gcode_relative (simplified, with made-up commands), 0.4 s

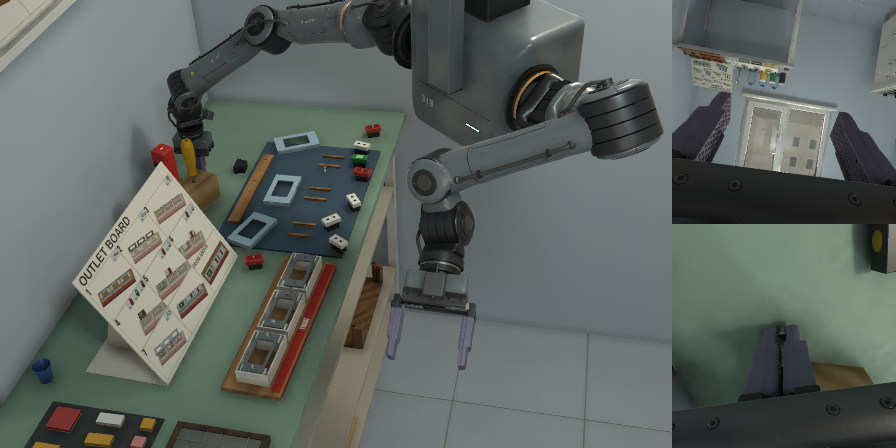R 325 -752 27, 0 -1 -100, -66 75 0, 8. L 511 431 420, 66 56 -50, -64 77 0, 94. Base. Camera 1098 1145 1403, -42 -66 -62, -81 58 -7

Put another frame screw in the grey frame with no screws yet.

T1 G91 G1 X-1.5 Y1.3 Z28.4 A0.0 B0.0 C0.0 S0.0
